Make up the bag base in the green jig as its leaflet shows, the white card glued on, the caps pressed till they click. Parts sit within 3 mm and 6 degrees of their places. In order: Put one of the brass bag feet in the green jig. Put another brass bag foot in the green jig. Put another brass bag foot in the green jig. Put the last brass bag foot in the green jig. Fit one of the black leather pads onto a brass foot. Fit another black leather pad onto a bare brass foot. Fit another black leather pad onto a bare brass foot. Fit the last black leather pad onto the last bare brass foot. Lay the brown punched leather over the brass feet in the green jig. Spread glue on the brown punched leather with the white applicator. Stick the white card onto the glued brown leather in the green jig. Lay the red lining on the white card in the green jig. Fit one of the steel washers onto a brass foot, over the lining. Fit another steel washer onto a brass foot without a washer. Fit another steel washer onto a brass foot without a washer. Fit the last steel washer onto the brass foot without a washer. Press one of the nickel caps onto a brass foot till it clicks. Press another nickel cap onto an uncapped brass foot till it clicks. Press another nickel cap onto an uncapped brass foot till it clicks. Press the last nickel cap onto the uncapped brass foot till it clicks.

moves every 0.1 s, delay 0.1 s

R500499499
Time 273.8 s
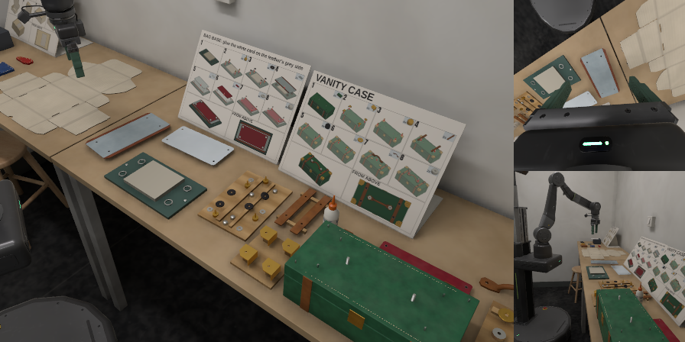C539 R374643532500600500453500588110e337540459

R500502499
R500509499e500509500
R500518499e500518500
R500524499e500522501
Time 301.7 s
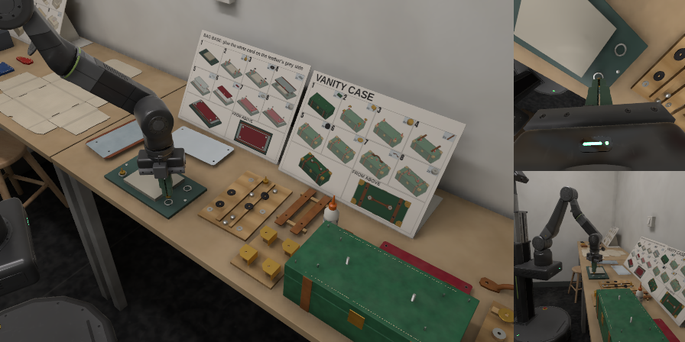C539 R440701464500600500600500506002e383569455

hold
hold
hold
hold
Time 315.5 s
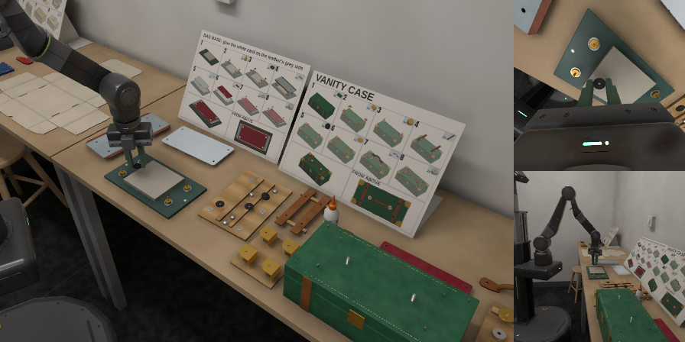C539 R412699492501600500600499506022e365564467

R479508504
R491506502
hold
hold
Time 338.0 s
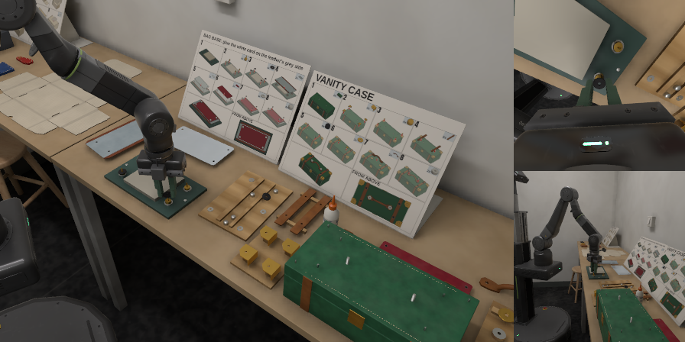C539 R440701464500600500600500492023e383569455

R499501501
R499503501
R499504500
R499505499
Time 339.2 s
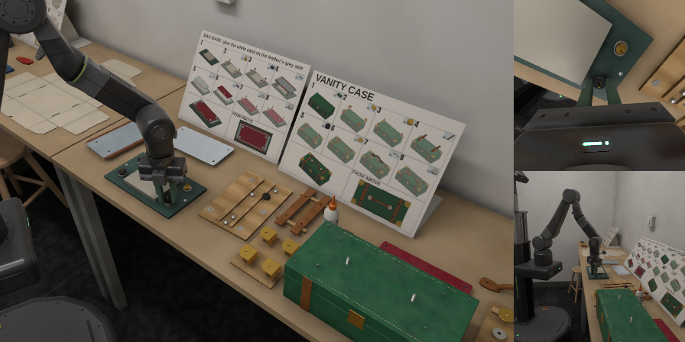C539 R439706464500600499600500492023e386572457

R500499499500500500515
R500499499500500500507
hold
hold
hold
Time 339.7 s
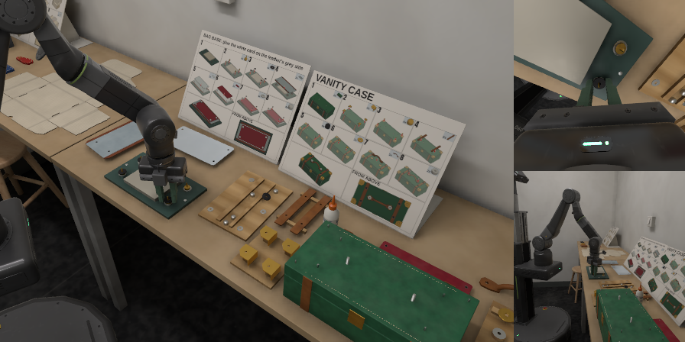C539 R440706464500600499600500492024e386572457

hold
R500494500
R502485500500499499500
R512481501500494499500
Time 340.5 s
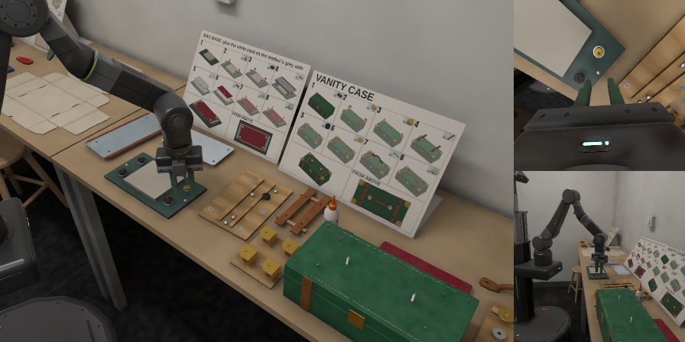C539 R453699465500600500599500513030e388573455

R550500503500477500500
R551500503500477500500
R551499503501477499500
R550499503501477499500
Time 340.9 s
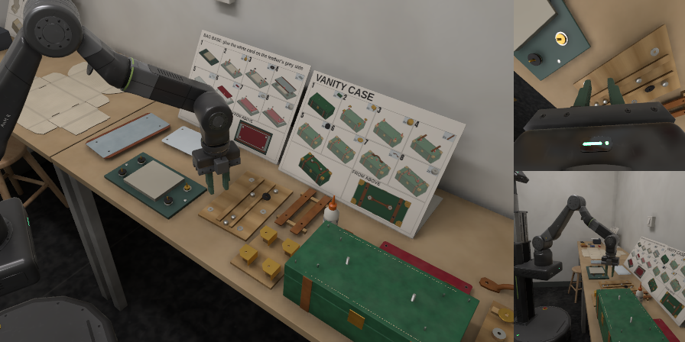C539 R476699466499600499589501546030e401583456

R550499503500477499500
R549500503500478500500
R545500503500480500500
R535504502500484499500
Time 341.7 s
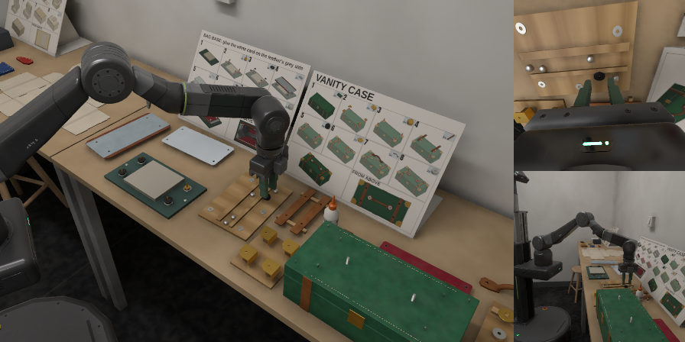C539 R506703468500600500559500581030e420609458

hold
hold
R499503501
R498507501
R498510500
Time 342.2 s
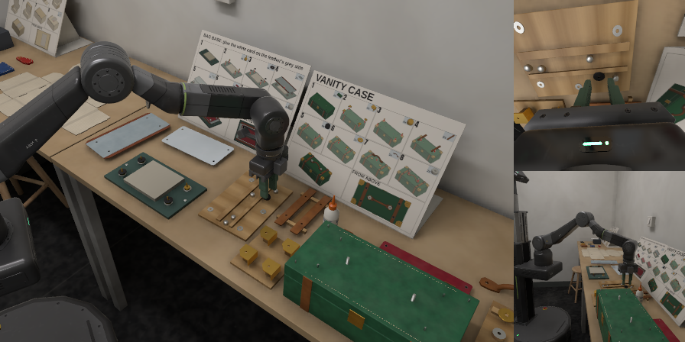C539 R506703468500600500559500581030e420609458

R498510500
R499507500
R499504500
hold
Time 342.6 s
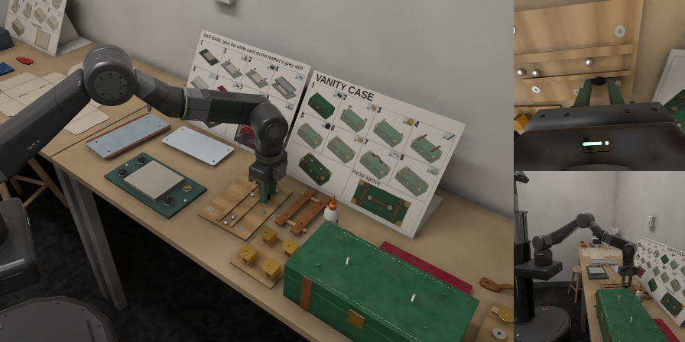C539 R506708468500600500559500581030e421611458

hold
hold
R499499500500500500488
hold
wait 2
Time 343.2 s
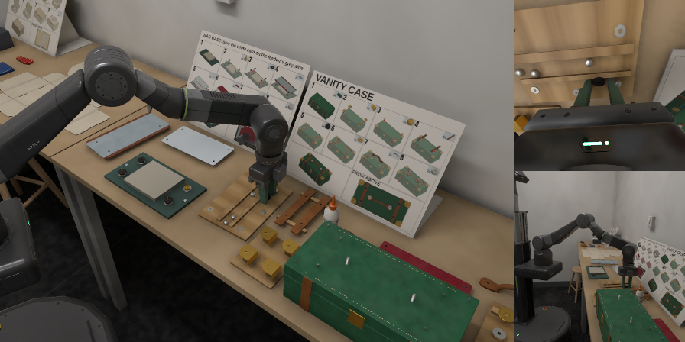C539 R506708468500600500559500581030e421611458

hold
hold
R498493500500500500495
R498483500
R490476501498503499500
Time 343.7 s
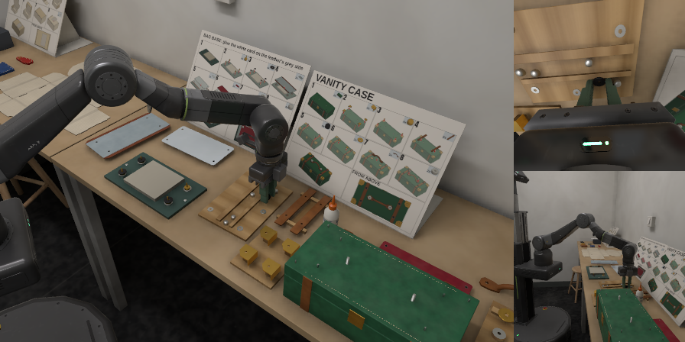C539 R506707468500600500559500581022e421611458

R475475503493507498500
R461481505489509496500
R452490506488510495500
R449497507488510493500
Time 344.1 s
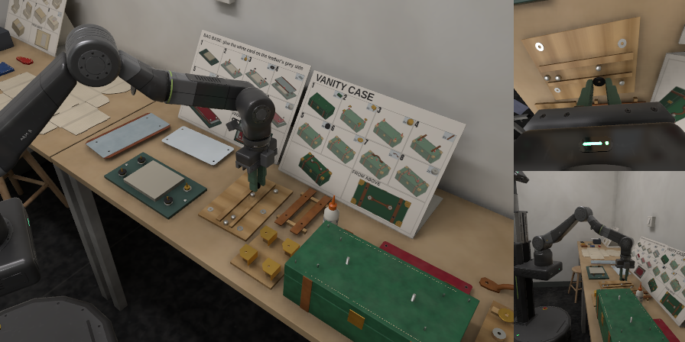C539 R496698469503600491565505575022e413598461

R448498507489509492500
R448498508490507491500
R448498508492506490500
R449499508495504490500
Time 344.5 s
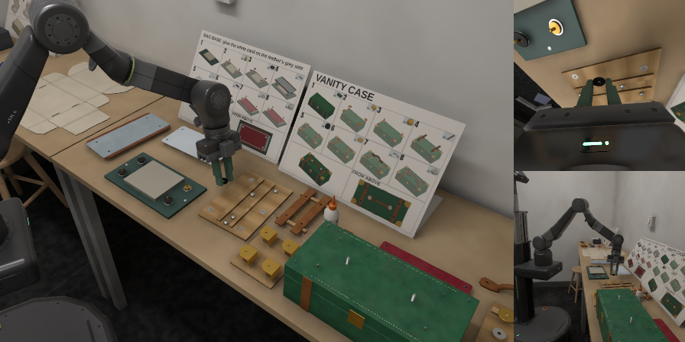C539 R474697472512596474576508565022e398585467

R452499508497502491500
R461503506498501493500
R475510504499501496500
R488512502500500498500
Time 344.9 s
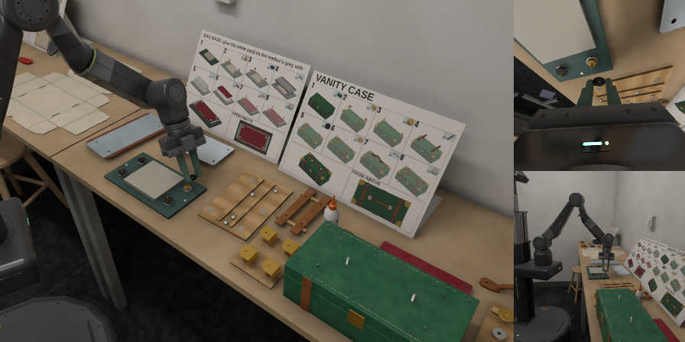C539 R455697476524591467579501562022e384576470

hold
R499500499501500500500
hold
hold
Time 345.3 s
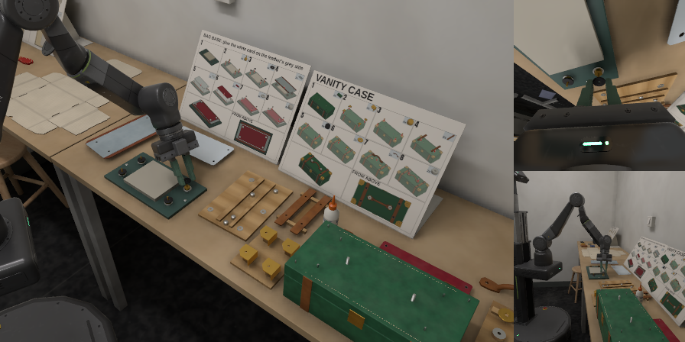C539 R452701477525591468579500562022e384576472

hold
hold
R500500499
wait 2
R500499499
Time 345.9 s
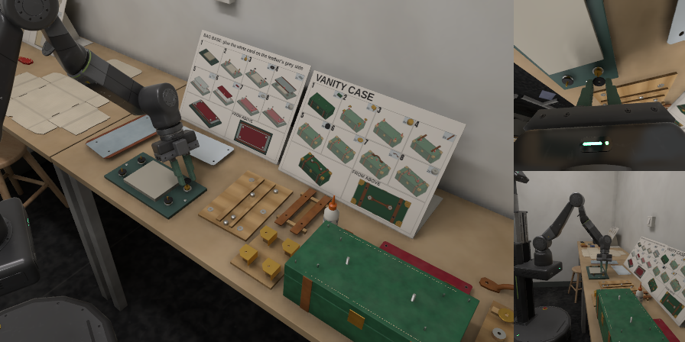C539 R452701477525591468579500562022e384576472

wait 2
R498500500
R498502500
R499503500
R499504499
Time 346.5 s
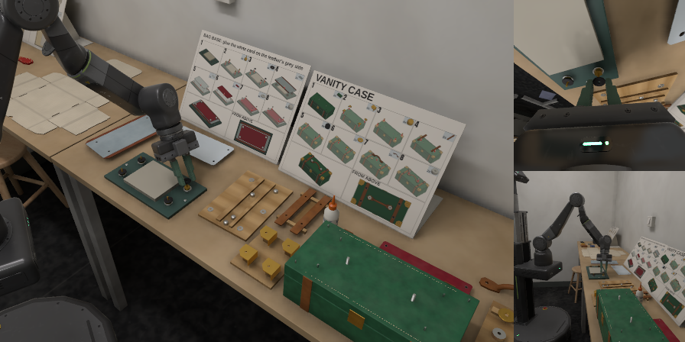C539 R452701477525591468579500562022e384577472

R499505499
R499506499
R499506499
R499505499
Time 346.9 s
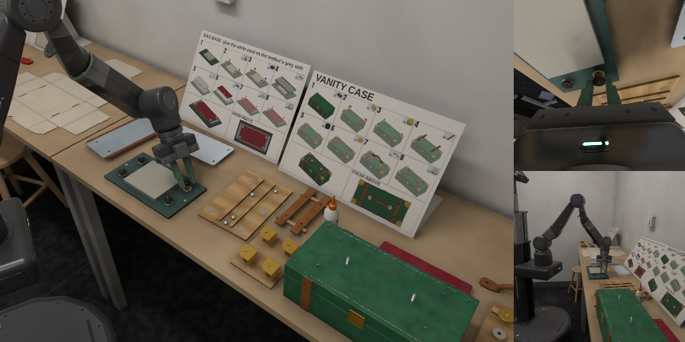C539 R452704477525591468579500562022e385578472

R500505500
R500504500
hold
hold
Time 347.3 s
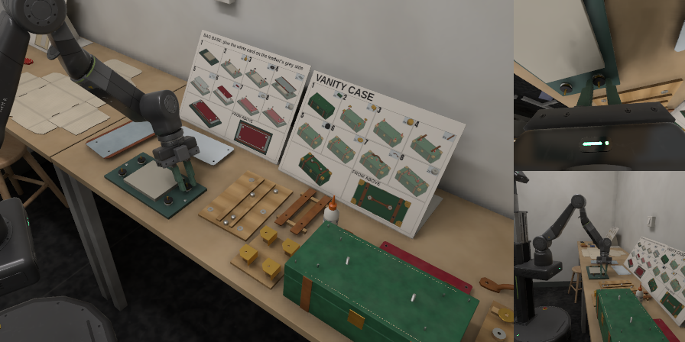C539 R452706477525591468579500562022e387579473

R499500499500500500515
R499500499499500500507
hold
R499500500500500500500
hold
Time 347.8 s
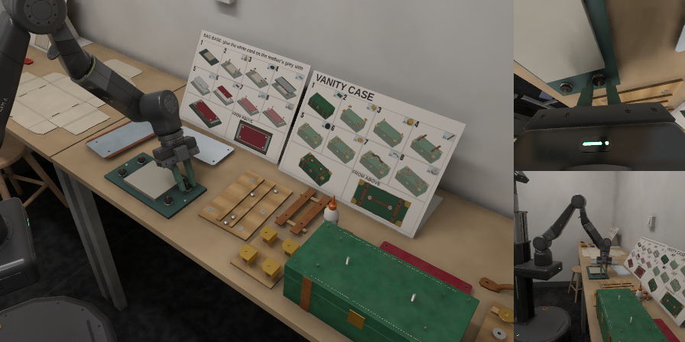C539 R452706476525591467579500562022e387579474

hold
R499494499
R499484500
R495477505500496505500
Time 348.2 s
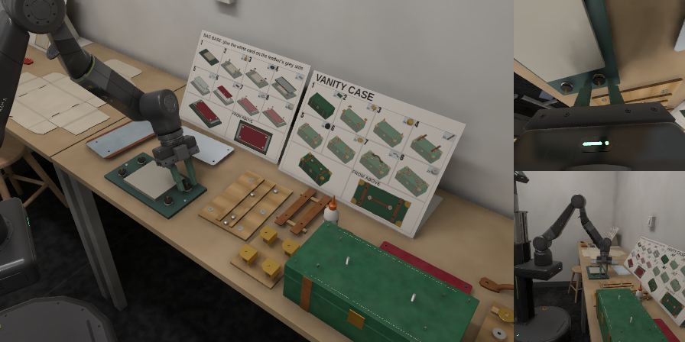C539 R451704477525591467579500562029e386579473

R487476514500490512500
R480482524502484518500
R475490530505480522500
R473496531508477524500
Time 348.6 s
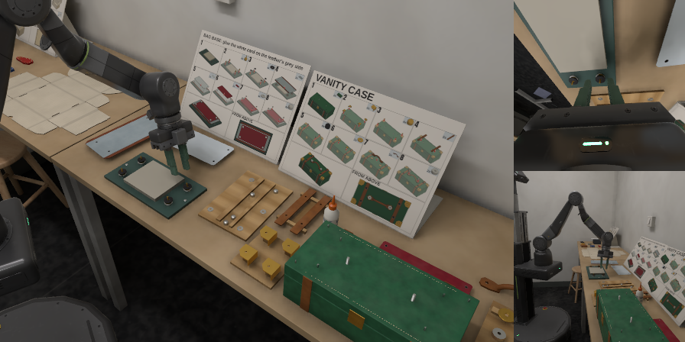C539 R445696484513595473565513575029e381574472

R473498531511476523500
R474498531513475521500
R474497531516475518500
R475496530518476516500
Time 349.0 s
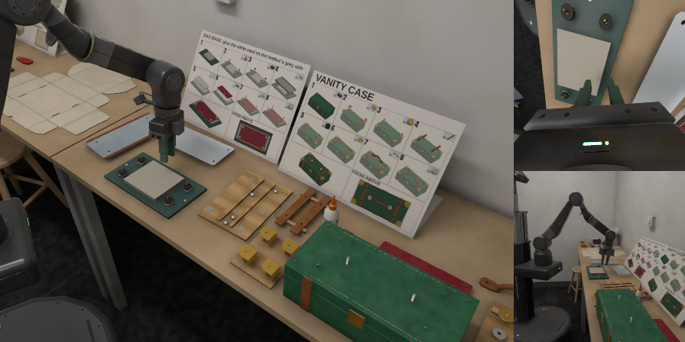C539 R434695498488599489529514595029e380575473

R476496529520476515500
R478497529522476513500
R478496528524476510500
R478496528525477508500
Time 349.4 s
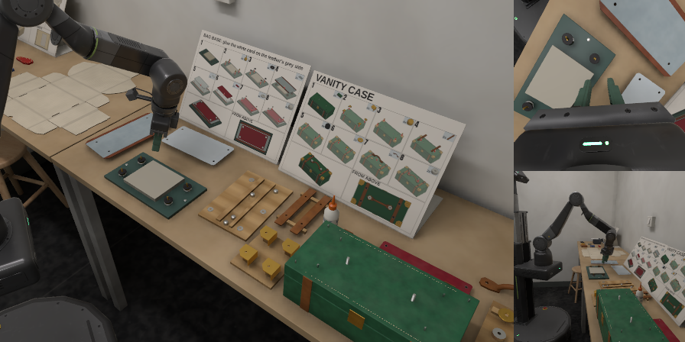C539 R425694511469594511493487599029e381575473

R479496527526478506500
R480496526528480504500
R481495526529481501500
R481498525528482499500
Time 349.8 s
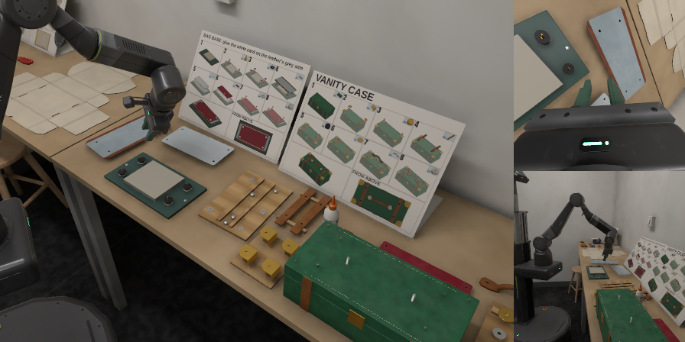C539 R416692523456583534466449579029e383576473

R481505524526484499500
R485512518520489499500
R491518510511494499500
R495516504
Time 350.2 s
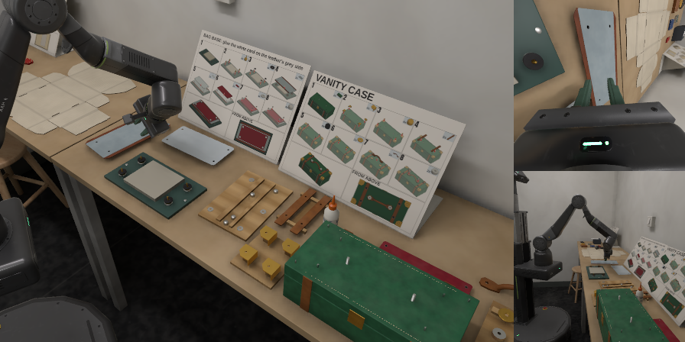C539 R409695532449570550451429550029e386580474

R497508501
hold
hold
hold
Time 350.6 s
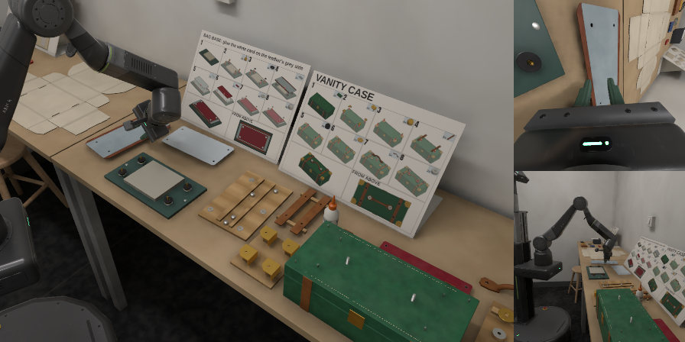C539 R408698533448569550450428549029e388582476

R497506501
R494513502
R494516502
R496513501
R498510501
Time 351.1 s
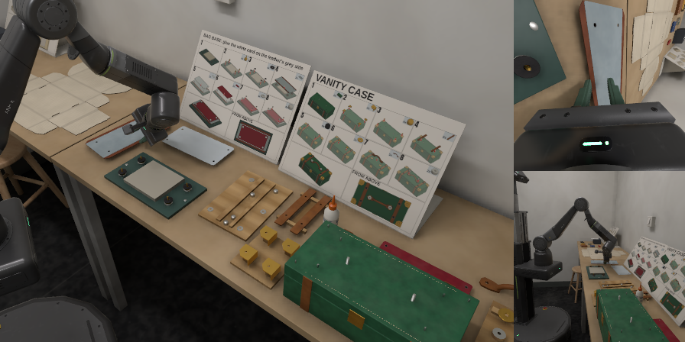C539 R407703534448570550450428549029e389584478

R498506501
R495502504
R492499506
R490499508
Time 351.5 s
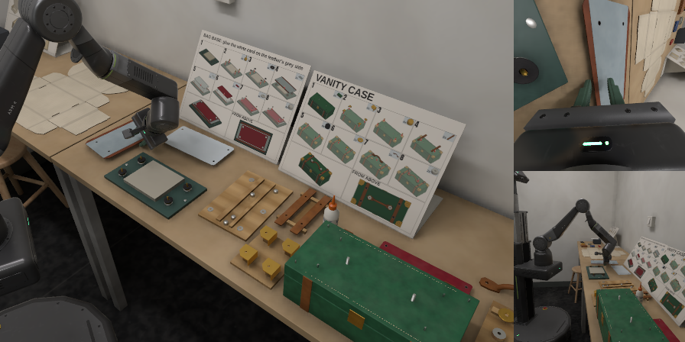C539 R406706535448569550451428549029e390586480

R489499509
R489499509
R490499509
R490499509
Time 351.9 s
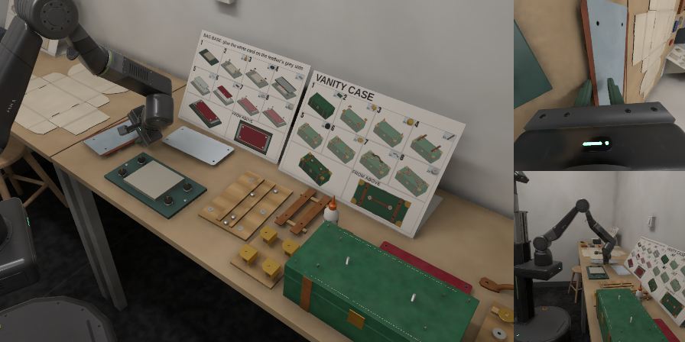C539 R401706539449570550450428549029e388586483

R490499508
R491499507
R492499506
R495499504
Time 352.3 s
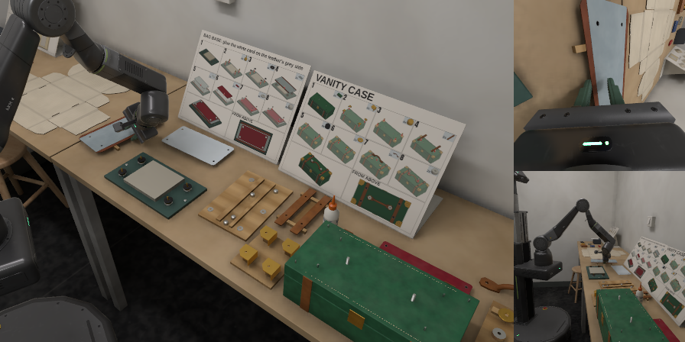C539 R397706543449570550450428549029e385585485

hold
hold
hold
R499493500
R497486501
